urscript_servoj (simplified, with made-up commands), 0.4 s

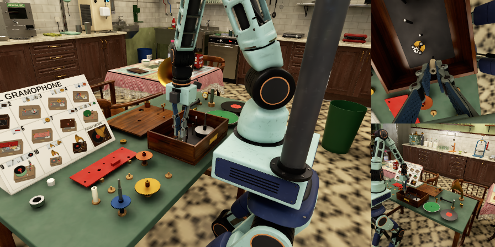R joints -32 21 -45 140 33 28 49, 335 -53 104, 1 -1 -100, -100 0 -1, 14. Torso joints 356. Base. Camera -115 661 530, 46 -78 -42, -85 -52 3
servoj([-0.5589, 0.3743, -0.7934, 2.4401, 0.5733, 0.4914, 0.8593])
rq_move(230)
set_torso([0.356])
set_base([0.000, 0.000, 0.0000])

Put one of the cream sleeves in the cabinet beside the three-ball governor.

servoj([-0.5243, 0.3783, -0.7659, 2.4444, 0.6027, 0.4791, 0.8244])
rq_move(255)
set_base([0.000, 0.000, 0.0001])
